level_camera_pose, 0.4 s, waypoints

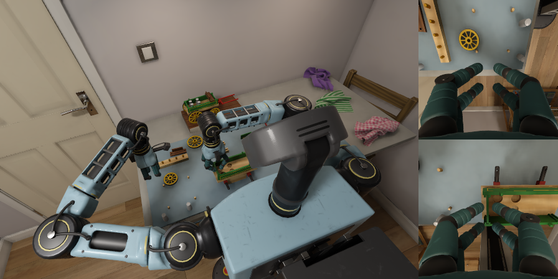R -30 688 490, 4 100 0, 94 -4 33, 11, tips 19 -14 131, 19 14 131, -19 14 131, -19 -14 131. L -265 644 439, 0 100 0, 31 0 -95, 15, tips 19 15 131, 19 -16 131, -19 -16 131, -19 16 131. Base. Camera 1629, -6 74 67, 100 8 0
R493672373504600500594496533011t500500500i500500500m500500500r500500500 L434661360500600500531500405015t500500500i500500500m500500500r500500500 B500500500

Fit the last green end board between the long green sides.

R497671380504600500597496525017t500497500i500503500m500503500r500497500 Lt500501500
